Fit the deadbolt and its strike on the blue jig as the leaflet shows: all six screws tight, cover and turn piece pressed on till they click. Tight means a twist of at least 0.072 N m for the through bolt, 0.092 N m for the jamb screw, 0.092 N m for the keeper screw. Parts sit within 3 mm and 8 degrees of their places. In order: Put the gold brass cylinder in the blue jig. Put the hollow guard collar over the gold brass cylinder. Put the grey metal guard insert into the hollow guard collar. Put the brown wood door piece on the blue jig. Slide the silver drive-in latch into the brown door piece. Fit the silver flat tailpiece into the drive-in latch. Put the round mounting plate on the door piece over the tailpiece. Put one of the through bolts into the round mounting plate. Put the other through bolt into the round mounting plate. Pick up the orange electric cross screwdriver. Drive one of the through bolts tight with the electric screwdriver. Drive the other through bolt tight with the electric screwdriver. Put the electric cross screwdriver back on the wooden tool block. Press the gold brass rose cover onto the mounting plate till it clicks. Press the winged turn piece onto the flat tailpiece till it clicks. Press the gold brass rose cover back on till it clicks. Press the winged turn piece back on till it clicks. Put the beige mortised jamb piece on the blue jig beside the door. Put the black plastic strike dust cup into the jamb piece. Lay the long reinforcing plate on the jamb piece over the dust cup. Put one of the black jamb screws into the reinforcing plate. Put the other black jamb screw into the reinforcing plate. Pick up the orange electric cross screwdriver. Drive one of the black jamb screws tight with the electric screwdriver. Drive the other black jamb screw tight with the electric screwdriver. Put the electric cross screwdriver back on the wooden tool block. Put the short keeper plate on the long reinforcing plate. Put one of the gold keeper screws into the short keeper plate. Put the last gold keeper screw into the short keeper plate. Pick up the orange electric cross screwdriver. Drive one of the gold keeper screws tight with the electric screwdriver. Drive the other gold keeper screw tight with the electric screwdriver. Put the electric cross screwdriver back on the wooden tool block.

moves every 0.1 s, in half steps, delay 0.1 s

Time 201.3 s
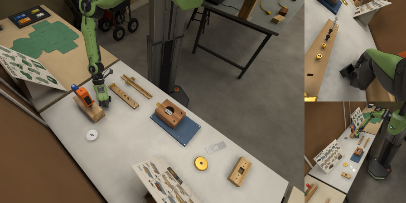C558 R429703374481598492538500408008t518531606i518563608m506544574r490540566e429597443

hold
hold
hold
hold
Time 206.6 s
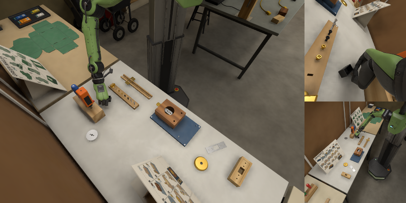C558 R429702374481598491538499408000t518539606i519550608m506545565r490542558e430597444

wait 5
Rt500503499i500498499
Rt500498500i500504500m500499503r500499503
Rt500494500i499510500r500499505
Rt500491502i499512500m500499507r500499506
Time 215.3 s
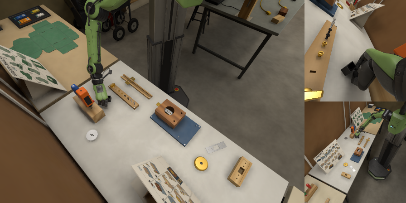C558 R429705374489598487535491407000t517536605i519554607m507545564r490542558e433602446

R500486500e505488503
R500482500e503482501
R501488502t500502500i500498500m500500501
Rm500500502r500500501
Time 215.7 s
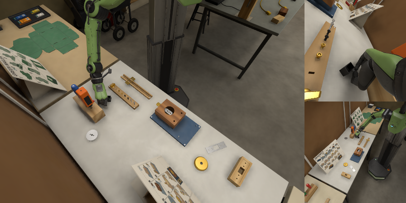C558 R428702375488598486535491407000t518535606i519554607m507545564r490542558e433599446

Rm500499503r500500502
Rt500503499i500497499
hold
hold
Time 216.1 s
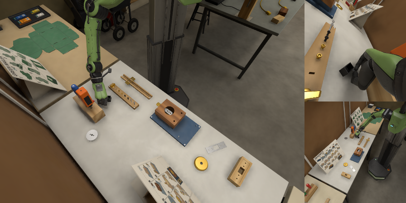C558 R428702375489598487535491407000t517536606i519553608m507543567r490542560e433599446

hold
hold
hold
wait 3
R502490499e503492501
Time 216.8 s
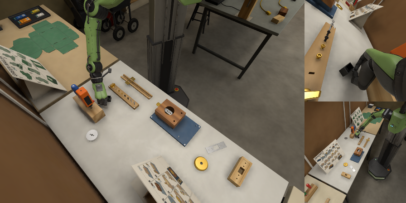C558 R428702375489598487535491407000t517536606i519553608m507543567r490542560e433599446

R500476500e503478501
R501466502e503466501
R501468502e503468501
R503480501
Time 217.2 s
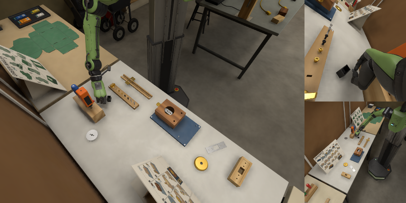C558 R428697375488598486535491407000t517536606i519553608m507543567r490542560e433594446

hold
hold
hold
hold
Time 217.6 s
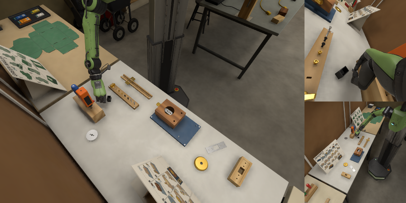C558 R428696375489598487535491407000t517536606i519553608m507543567r490542560e433593446

hold
hold
hold
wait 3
R505494503500500500500
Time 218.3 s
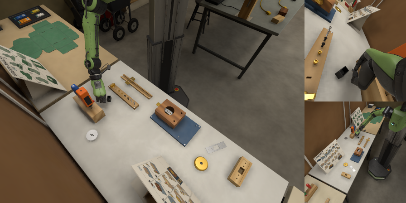C558 R428696375489598487535491407000t517536606i519553608m507543567r490542560e433593446

R510490505504498499500
R513488508506498498500
R513490508506498498500
R515488508504498499500
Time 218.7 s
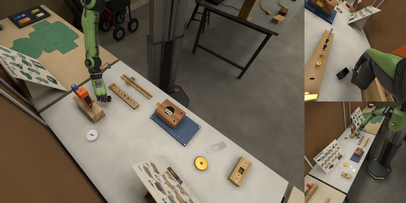C558 R430694376489599489536494407000t517536606i519553608m507543567r490542560e431589446

R518488505504500499500
R522488495504504501500
R522488485504508501500
R524484478504512501500
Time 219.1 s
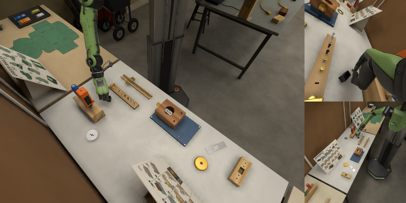C558 R434692376489599492535496406000t517536606i519553608m507543567r490542560e430587445

R525482473503514501500
R526482471501516502500
R528482470500516500500
R526480471498516501500
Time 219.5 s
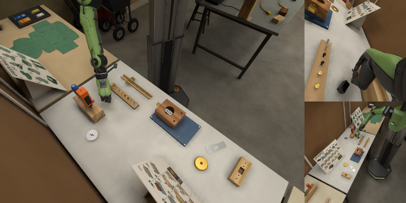C558 R439688371488599495525498403000t517536606i519553608m507543567r490542560e429585442

R523480472498516501500
R518480471498518501500
R518480471498518501500
R517478474496516499500
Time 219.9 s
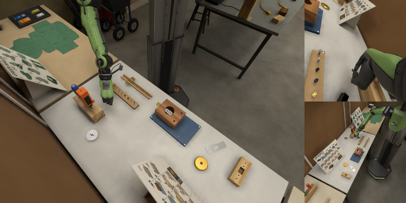C558 R444684365487599495512496401000t517536606i519553608m507543567r490542560e430585440

R515480474496516499500
R511480475496518499500
R511480475496518499500
R511480475496516499500
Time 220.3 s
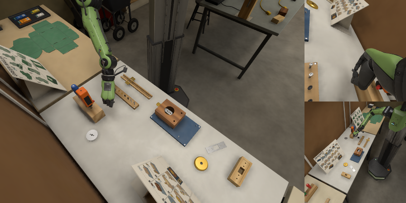C558 R447680360487599494501494400000t517536606i519553608m507543567r490542560e430586438

R511480475496516499500
R509480476495516497500
R509480476493516498500
R507480475493516498500
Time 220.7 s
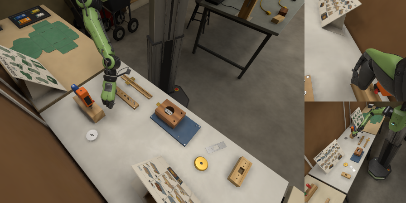C558 R449676354487599491488490401000t517536606i519553608m507543567r490542560e431587436

R505480477493516498500
R505480477493516498500
R506480479493516498500
R506480479492516496500
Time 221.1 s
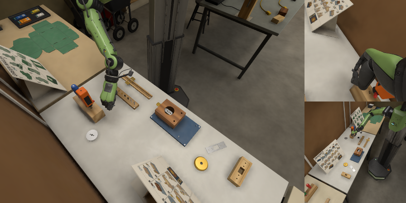C558 R450672350488599489478486403000t517536606i519553608m507543567r490542560e432588435

R503482478492516496500
R503482478492516496500
R504482480492516496500
R504480480492516496500
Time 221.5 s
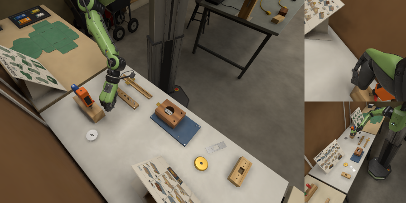C558 R451668346489598486466483407000t517536606i519553608m507543567r490542560e433590433

R502482480492516496500
R502482479492516496500
R502482480492514496500
R502482480492514496500
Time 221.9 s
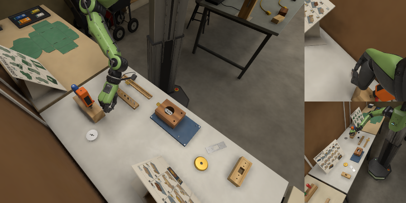C558 R452664341491598482454479414000t517536606i519553608m507543567r490542560e435592431

R502484480492514496500
R504484480492516494500
R504482480492516494500
R505482482492516494500
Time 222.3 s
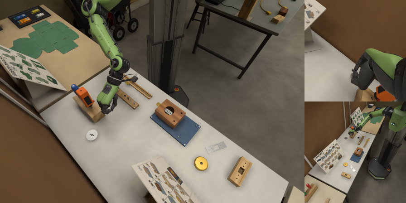C558 R452661337492597478445478419000t517536606i519553608m507543567r490542560e437594430

R503482482492514494500i501497497m500500501r500499501
R503484484492514494500
R503482484492514494500
R504484486494514494500i500499501
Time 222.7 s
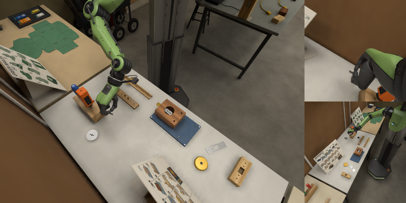C558 R453657333495596474435477428000t517538606i520551606m507543568r490541560e439597427

R506484486494514494500i500499501
R506484486493514492500t500501499m500501500r500500499
R505484484491514492500t500503499i500498499m500501499r500501499
R505484484493514492500i500497499m500501498r500501498
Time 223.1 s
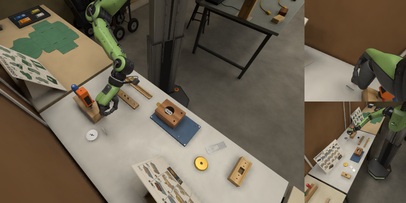C558 R454654329497595469427477436000t517538605i520551607m507544568r490541560e441598425

R504484486493514492500m500500498
R506484486493514492500t501503499m500500498r500500498
R505484484493514492500t501504499r500500499
R505486484493514492500
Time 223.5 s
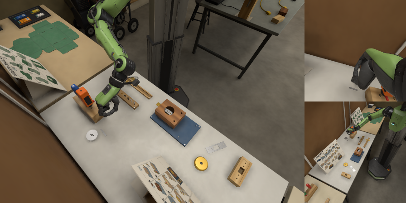C558 R456651326500594465419479445000t517539606i519550607m507544566r490542558e443600423

R506486486493514492500
R508486487493512492500m500500499
R508484487491512490500
R510484486491512490500
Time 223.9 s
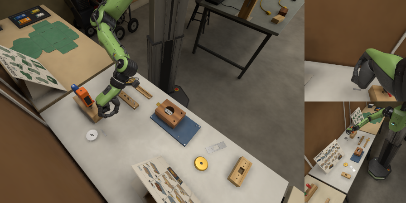C558 R457648323502592460413482454000t518539606i519550607m507544565r490542558e446602420

R510484486493512490500
R510486484493514492500r500501499
R510486484493514490500
R510486486493512490500
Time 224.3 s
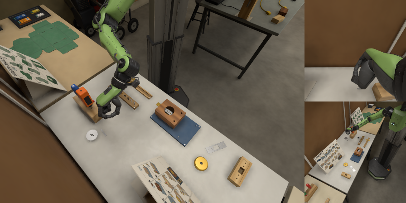C558 R459645319505589455408486463000t518539606i519550607m507544564r490543557e449604418

R508484487493512490500
R510484486493512490500
R511486488493512490500
R513486488493512490500
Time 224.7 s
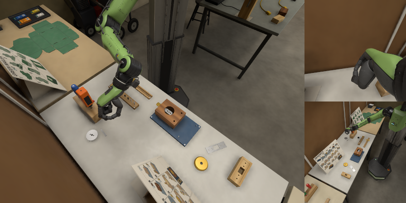C558 R462642316507586450404492472000t518539606i519550607m507544564r490543557e452605415

R511486488493510492500
R509488489494508494500
R506490492496506493500
R503496497497504497500
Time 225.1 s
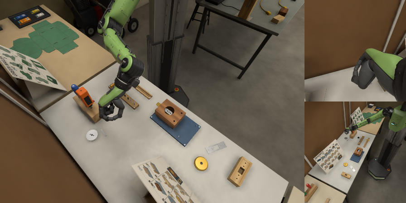C558 R463639314509583446402496478000t518539606i519550607m507544564r490543557e453606413

R502498499
hold
hold
R498506501503498501500
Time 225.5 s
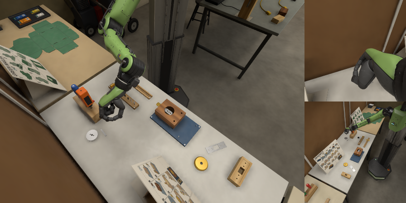C558 R464639313509583444402498480000t518539606i519550607m507544564r490543557e454606413

R494516500506496505500t500501499i500501499m500500502r500499502
R488530502511494507500t500495501i499508500m500498504r500499505
R482540504514490510500t500492502i499512501m499500506r500499505
R477550505516488512500t500492502i499510501m499500504r500499506
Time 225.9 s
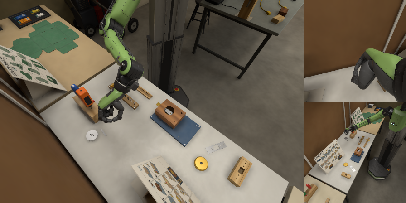C558 R461644314508587451403495475000t518535607i519557607m507543568r490542561e455607413

R471558507519484515500t500496500r500499505
R467566508524482516500m500500502
R463570508524482516500m500500502
R463574508523480514500m500500502
